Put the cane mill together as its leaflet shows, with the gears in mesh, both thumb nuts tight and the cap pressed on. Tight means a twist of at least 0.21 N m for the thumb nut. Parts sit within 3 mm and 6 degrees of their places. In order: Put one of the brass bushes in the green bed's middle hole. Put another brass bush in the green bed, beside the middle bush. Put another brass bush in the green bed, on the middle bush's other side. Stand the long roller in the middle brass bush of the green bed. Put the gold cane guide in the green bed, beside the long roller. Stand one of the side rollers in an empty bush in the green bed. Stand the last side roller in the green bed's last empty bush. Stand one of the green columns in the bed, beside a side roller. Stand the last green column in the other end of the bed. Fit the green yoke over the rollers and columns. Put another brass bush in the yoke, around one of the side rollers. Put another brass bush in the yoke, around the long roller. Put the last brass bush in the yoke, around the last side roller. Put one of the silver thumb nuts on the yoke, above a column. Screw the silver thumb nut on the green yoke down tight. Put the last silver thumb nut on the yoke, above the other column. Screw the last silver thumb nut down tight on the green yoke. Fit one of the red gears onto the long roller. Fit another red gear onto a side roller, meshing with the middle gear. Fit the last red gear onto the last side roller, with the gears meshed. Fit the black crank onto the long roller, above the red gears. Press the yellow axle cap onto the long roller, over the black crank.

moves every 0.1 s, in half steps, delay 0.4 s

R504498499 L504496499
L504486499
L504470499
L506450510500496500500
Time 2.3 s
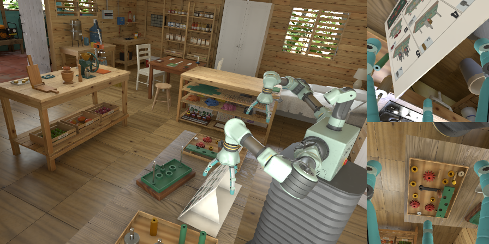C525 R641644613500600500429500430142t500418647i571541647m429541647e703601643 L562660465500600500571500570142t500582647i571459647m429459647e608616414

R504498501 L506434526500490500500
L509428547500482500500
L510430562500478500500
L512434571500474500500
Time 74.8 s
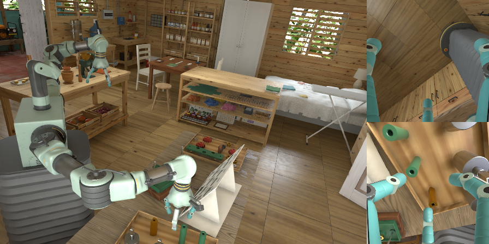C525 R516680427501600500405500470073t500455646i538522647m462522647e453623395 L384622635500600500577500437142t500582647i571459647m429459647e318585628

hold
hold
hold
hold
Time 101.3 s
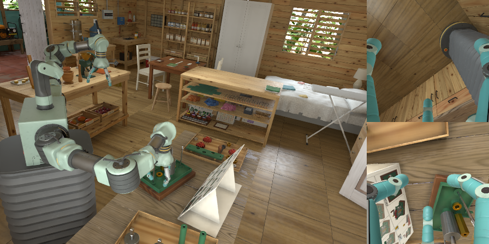C525 R495677475500600500448500586069t500457646i537521647m463521647e467625413 L384622638500600500578500437142t500582647i571459647m429459647e318585629

hold
hold
hold
hold
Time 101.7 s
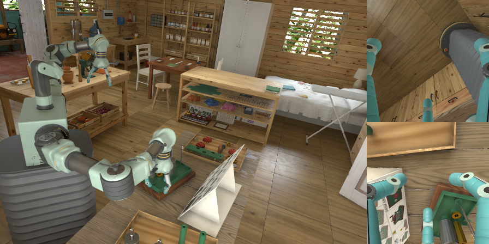C525 R495680470500600500444500583073t500456646i539522647m461523647e463627407 L384622638500600500578500437142t500582647i571459647m429459647e318585629

R498496501
hold
hold
hold
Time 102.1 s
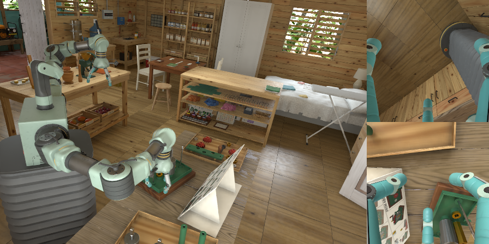C525 R495680470500600500444500583073t500456646i539522647m461523647e463626407 L384622638500600500578500437142t500582647i571459647m429459647e318585629

hold
B500500495
B499500482
B499499464
B498499448
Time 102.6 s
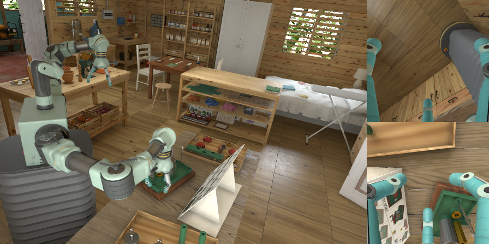C525 R495680471500600500444500583073t500456646i539522647m461523647e464626408 L384622638500600500578500437142t500582647i571459647m429459647e318585629

B498499439
B498499438
R497498497 B498499446
B498499459
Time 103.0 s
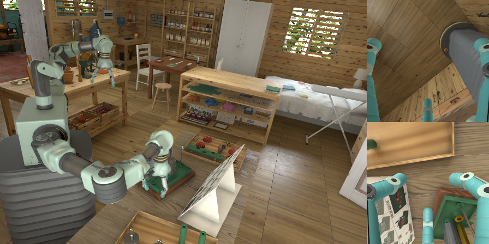C525 R492679461500600499450501586074t500456646i539522647m461523647e459626402 L393622636500600500574500432142t500582647i571459647m429459647e324585631

B499499478
hold
hold
hold
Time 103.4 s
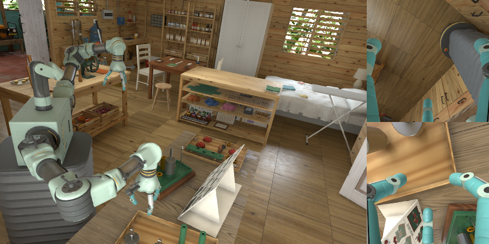C525 R483680438500600500464500593074t500456646i539522647m461523647e439626386 L414622626499600500561500421142t500582647i571459647m429459647e345585633

hold
hold
hold
R493492484500496500500
